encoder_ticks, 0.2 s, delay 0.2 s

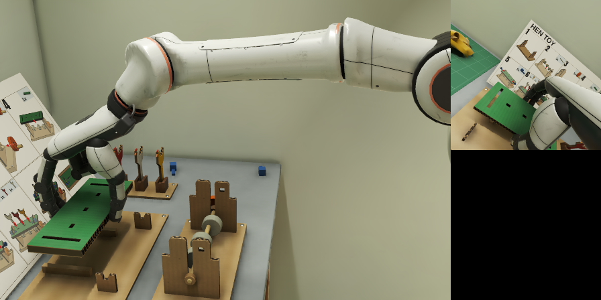R joints 3 17 81 -4 52 -29, 751 9 100, 3 0 -100, 99 14 3, 83, tips 22 14 177, 33 118 178, 9 118 178, -14 61 79, -31 59 72. Torso joints 257. Base. Camera 301 630 534, 27 -87 -41, -96 -29 -1
2083,2242,2965,1999,2635,1718,83,22,14,177,33,118,178,9,118,178,-14,61,79,-31,59,72,257,0,0,2048

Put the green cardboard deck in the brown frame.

2090,2200,2953,1976,2709,1700,68,23,34,175,33,107,178,9,108,177,-14,62,79,-30,59,73,257,0,0,2048
